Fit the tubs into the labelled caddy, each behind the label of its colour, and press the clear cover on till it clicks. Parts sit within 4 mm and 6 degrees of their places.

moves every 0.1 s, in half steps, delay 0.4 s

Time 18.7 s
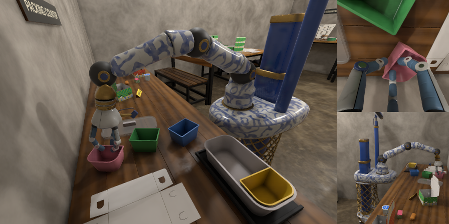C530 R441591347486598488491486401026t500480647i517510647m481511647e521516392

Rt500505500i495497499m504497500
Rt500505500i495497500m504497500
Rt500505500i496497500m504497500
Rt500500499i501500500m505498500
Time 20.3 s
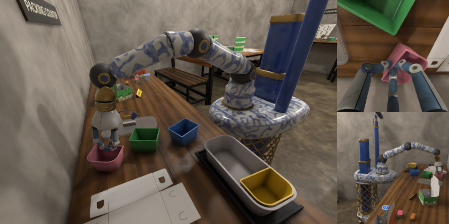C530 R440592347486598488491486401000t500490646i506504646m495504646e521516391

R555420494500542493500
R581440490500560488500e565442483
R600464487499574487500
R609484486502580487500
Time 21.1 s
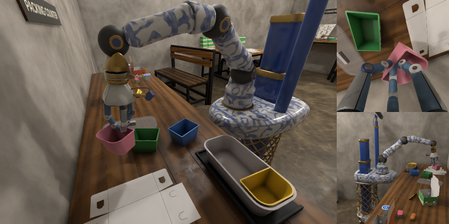C530 R460569345489599493443488418000t500490646i506504645m495504646e536501389

R614500486507586493500
R613502484507584496500
R613502484508584497500
R611500485508584497500
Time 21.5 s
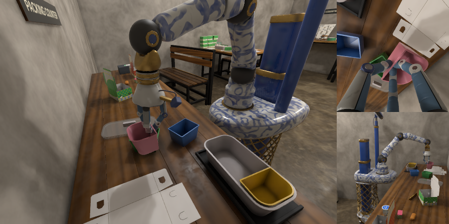C530 R484569342494600500406494467000t500490646i506504645m495504646e552491387

R611500485511586498500
R609498486512582500500e558494495
R602500486511576503500
R589500487509568504500
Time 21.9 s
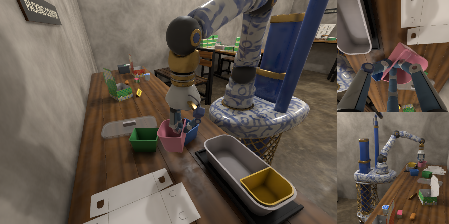C530 R505569339498600507402496520000t500490646i506504645m495504646e566486386

R574500490509558504500
R554500492508542502500
R537500496506530501500
R521500499503518501500
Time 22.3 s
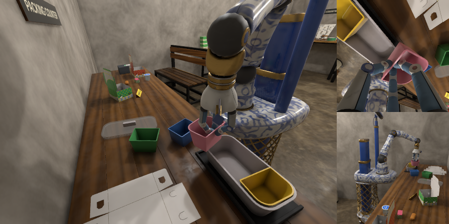C530 R531569336504599515435491575000t500490646i506504645m495504646e579484386

R512498500503508501500
hold
hold
hold
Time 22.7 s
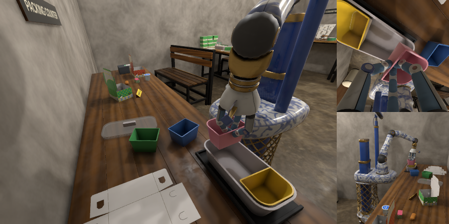C530 R542569334506598518460486590000t500490646i506504645m495504646e584484386

R501508502497500499500
R503518505497502499500
R503532508498504501500
R500544504
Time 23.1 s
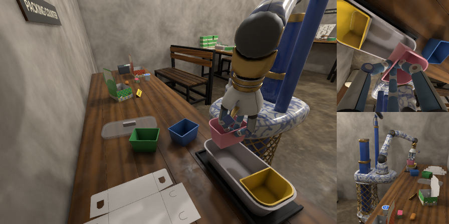C530 R543569334506598519461485591000t500490646i506504645m495504646e585484385

R501554502
R501558502498500501500
R499552503
R498542501
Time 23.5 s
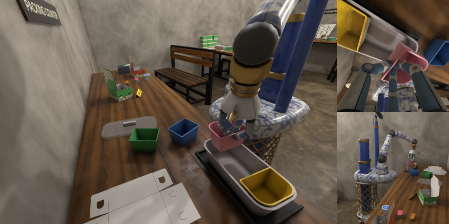C530 R543573335506598518463486592000t500490646i506504645m495504646e585484386

R500530500
R500520500
R500512500
hold
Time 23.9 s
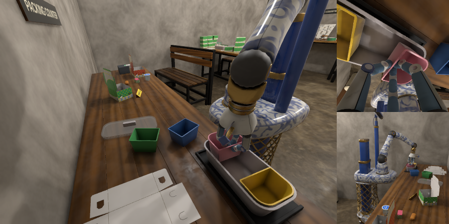C530 R543586336506598517463486592000t500490646i506504645m495504646e585486382

hold
hold
Rt500505497i494496496m506496496
Rt500501500i499500500m501500500
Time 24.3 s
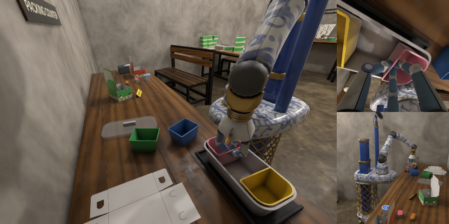C530 R543590336506598517463486592000t500490646i506504645m495504646e585488380

R500498500t500499500i501500500m499500500
Rt500499500i501501500m499501500
Rt500498499i502501499m498501499
R501498502t500498499i502501499m498501499
R501490502t500491500i508504500m490505500
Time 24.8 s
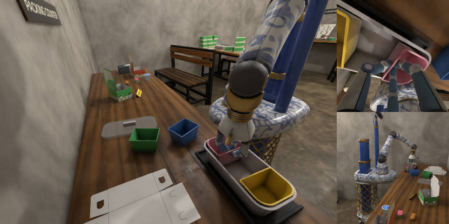C530 R543590336506598517463486592001t500490646i507504646m494504646e585488380

R500478500t500486501i513507501m485508501
R498458501t500483501i517509501m483509501
R498440504499496498500t500487500i514508501m486507501
R494442513498484497500t500493500
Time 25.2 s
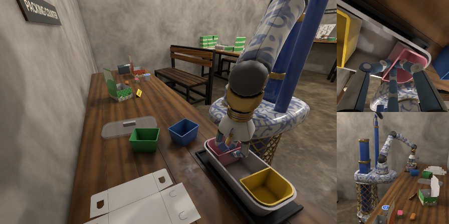C530 R543590336506598517463486592006t500487646i509505645m492505646e585488380

R487458525496470498500
R479476541493452497500
R471490556490434495500
R466498566488422496500
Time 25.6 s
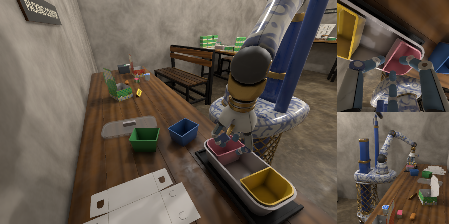C530 R543581336506598516462487592042t500470647i524514646m476514647e585485384

R463500570489418497500
R463498570490416499500
R462500571490414499500
R463500570491416501500
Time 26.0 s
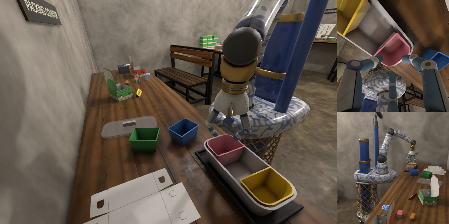C530 R540575342504599514439492579050t500467647i528516647m472516647e582479394

R463500570492416503500
R465500569493418504500
R466500563494422506500
R471498556495430508500
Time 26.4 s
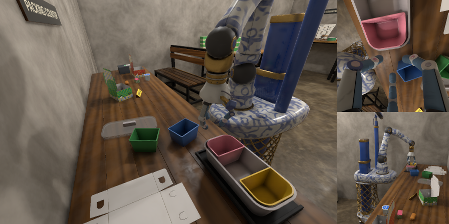C530 R531575359500600505403499522050t500467647i528516647m471516647e578474409

R475498546497442507500
R482500535499456506500
R487500525500470504500
R492500514499482503500
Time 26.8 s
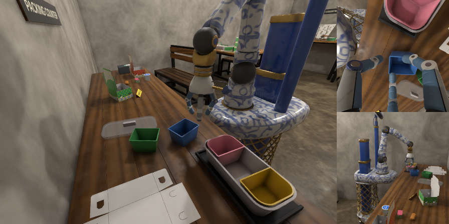C530 R523575373497600498407496463050t500467647i528516647m471516647e578472422

R495500508
R498500501500498500500
hold
hold
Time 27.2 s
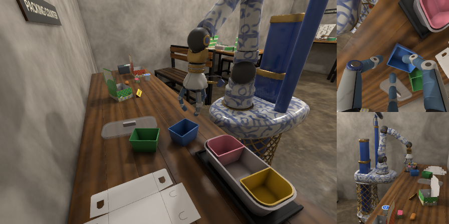C530 R519575380494600494424492436050t500467647i528516647m471516647e579472428

hold
R499514498t500503500i497499500m503499500
R498532497t500505500i496498500m505498500
R496542493t500505500i496497500m505497500
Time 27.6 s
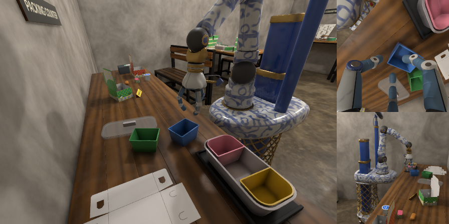C530 R518575382494600493428491431050t500467647i528516647m471516647e579472428

R495546496t500505500i496497500m505497500
R496542498t500505500i496497500m505497500
R498536497t500505500i495498500m505497500e494506459
R499526498501500502500t500505500i495498500m505497500e496506467
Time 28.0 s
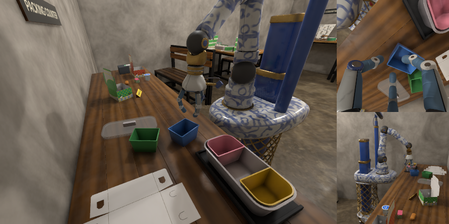C530 R518577381494600493428491432047t500468647i527516647m473516647e578472425

R499518498t500505500i495498500m505497500e497504480
R498510501t500505500i496497500m505497500
Rt500505500i496497500m505497500
Rt500505500i496497500m505497500
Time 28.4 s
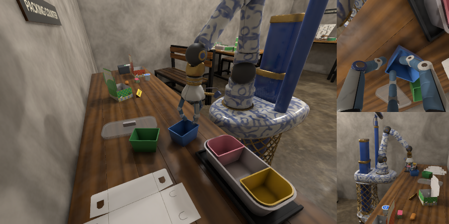C530 R517587380494600494428491432032t500476647i522512647m479512647e575473416

R500498500t500505500i495497500m505497500
Rt500505500i495497500m505497500
Rt500505500i495497500m506497500
Rt500505500i495497500m506497499
